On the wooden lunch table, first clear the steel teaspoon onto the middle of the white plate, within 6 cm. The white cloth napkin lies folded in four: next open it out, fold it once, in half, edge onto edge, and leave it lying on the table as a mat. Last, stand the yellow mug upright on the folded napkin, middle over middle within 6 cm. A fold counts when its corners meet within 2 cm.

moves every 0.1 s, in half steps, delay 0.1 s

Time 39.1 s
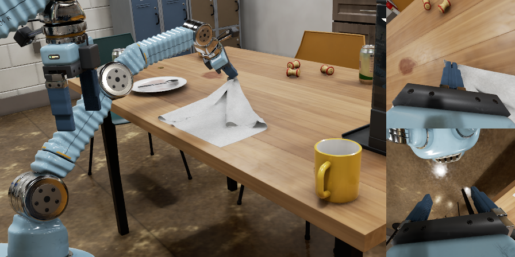C520 R445558439500600500522500597094e389539397 L527594629548572550517548414002e439571550

L499534531491486491500
hold
hold
hold
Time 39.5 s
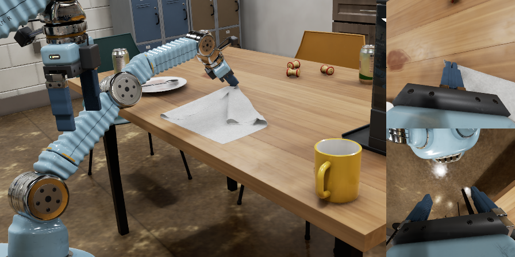C520 R445558439500600500522500597094e389539397 L528602636548572550529541414002e442578554

hold
L498496499500500500528
hold
hold
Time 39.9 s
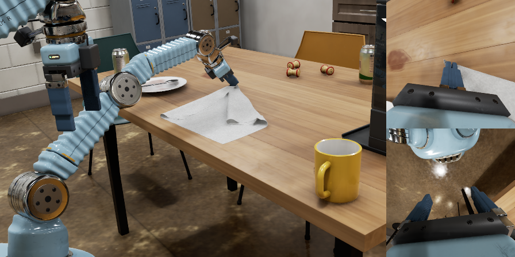C520 R445558439500600500522500597094e389539397 L528601636548572550529541414009e442578554

hold
hold
hold
L497494496501500498510
L491476491
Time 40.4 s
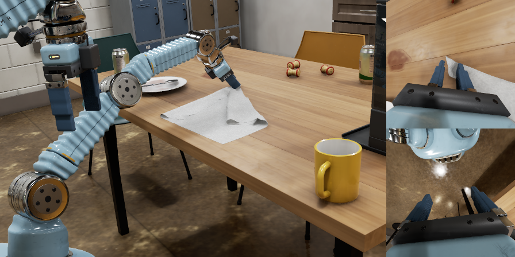C520 R445558439500600500522500597094e389539397 L528601636548572550529541414030e442578554

L486456484500500500512
L484444469499502502500
L487446455496504503507
L500456430494506503500
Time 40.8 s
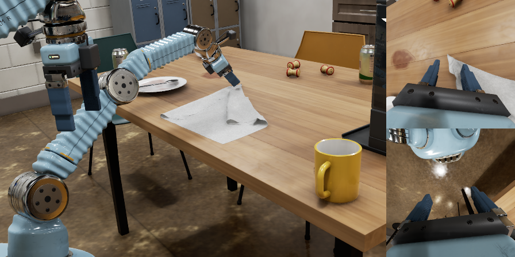C520 R445558439500600500522500597094e389539397 L526595633548572550529541414052e440574552

L515470406488508505506
L525478391486510509500
L524480389484510510505
L524484389486510509500
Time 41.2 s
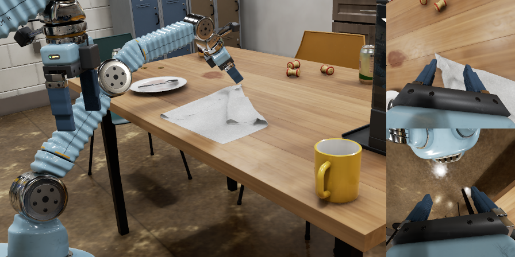C520 R445558439500600500522500597094e389539397 L528589617548577543523537410065e438567546

L523488390486510509500
L522490388486510509500
L520496389486508510500
L521498387486508510500
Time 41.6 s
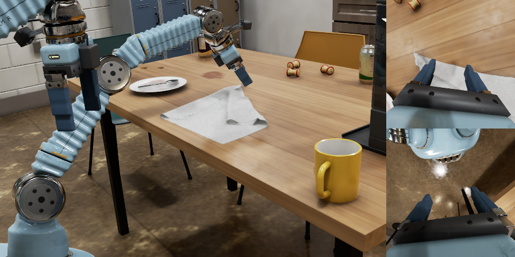C520 R445558439500600500522500597094e389539397 L533587596545583533515529406070e440563540

L521500387486508510500e518500478
L520502389486508510500e523504478
L518502388487506511500e525506474
L519500386487508511500
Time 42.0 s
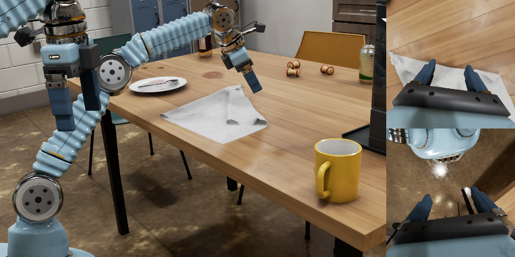C520 R445558439500600500522500597094e389539397 L538588574540589523508521403070e443562535

L518498392488508510500
L512498425490506506500
L504498466
hold
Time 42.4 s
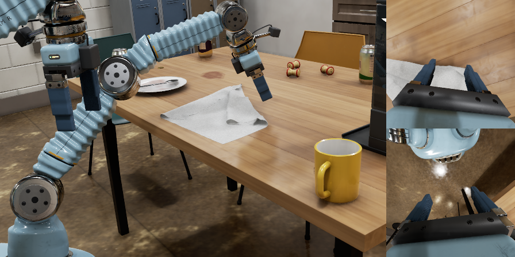C520 R445558439500600500522500597094e389539397 L541588554535593514502514401070e448563529

hold
hold
L492516503494500503482
L486536509488500510464
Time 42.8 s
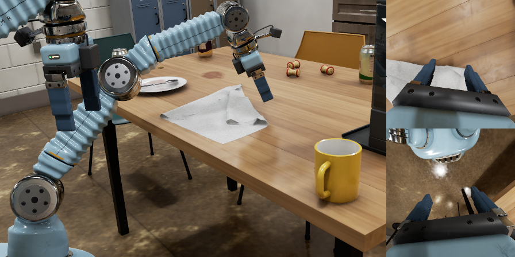C520 R445558439500600500522500597094e389539397 L541588553535593513502513401070e448563529

L482548513485500512500
L483548511484500510478
L486544509486500509500
L489538508492500507500
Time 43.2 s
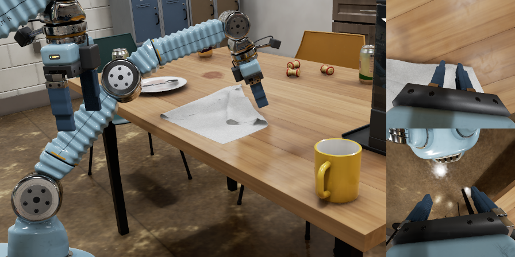C520 R445558439500600500522500597094e389539397 L539597555529596505502504400027e448565532

L494534503
L495528502
L496516498
hold
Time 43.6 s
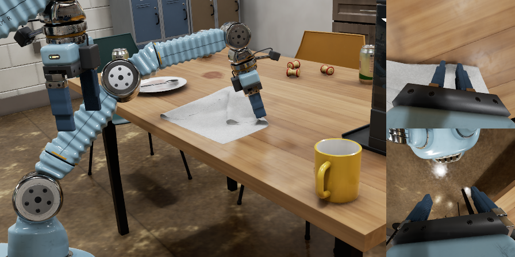C520 R445558439500600500522500597094e389539397 L538605556526597501501501400027e447566535

hold
hold
L498498499498500499490
L498498499500500500490
L498498499500500500490
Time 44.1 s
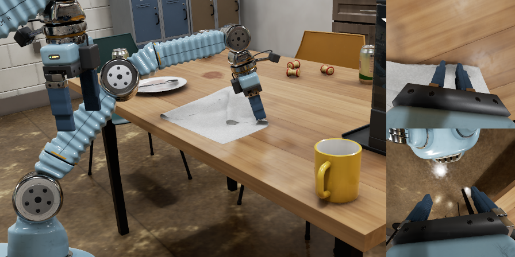C520 R445558439500600500522500597094e389539397 L538606556526597501501500400026e447566535

L498498499500500500491
L498498499500500500492
L500498500500500500495
hold
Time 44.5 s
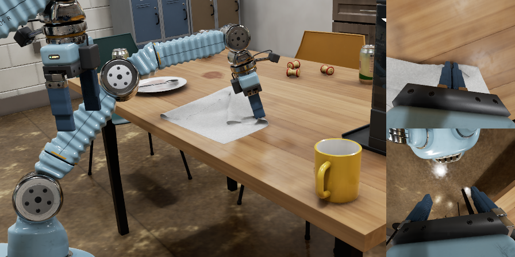C520 R445558439500600500522500597094e389539397 L538606556526597501501500400007e447566535

hold
hold
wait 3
L501482498
L501468498
